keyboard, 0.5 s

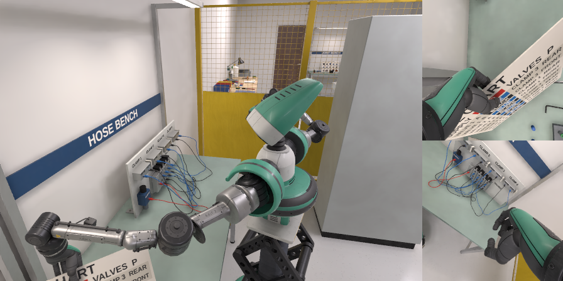R 269 505 1412, 0 100 0, -99 0 10, 10, tips 17 29 106, 17 65 108, 7 43 74, -10 40 66, -22 39 59. L -392 660 470, 26 87 -42, 31 -49 -82, 6, tips 15 -33 124, 21 -55 126, 4 -53 125, -13 -51 122, -28 -57 110. Base. Camera 886, 0 40 92, 100 1 0

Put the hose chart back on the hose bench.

L> x6 thumb 0 -8 -2 index 0 3 -1 middle 0 2 -1 ring 0 3 0 little 0 5 0
